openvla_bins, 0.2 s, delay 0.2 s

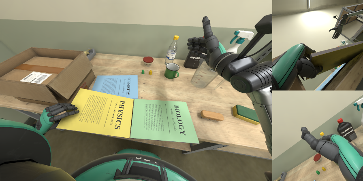R 195 -172 357, -72 -33 61, 65 -64 41, 19, tips 93 66 76, 21 100 125, 4 100 125, -12 101 122, -29 98 105. L -278 98 413, 69 -29 66, -37 64 67, 4, tips 16 -37 124, 23 -55 125, 4 -55 125, -12 -55 121, -28 -53 109. Camera 454, -1 -64 -77

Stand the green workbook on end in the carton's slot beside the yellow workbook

130 131 129 132 128 100 50 128 128 128 128 128 128 128 128 128 128 128 128 128 128 128 133 110 112 135 115 148 0 128 128 128 128 128 128 128 128 128 129 127 128 128 128 128
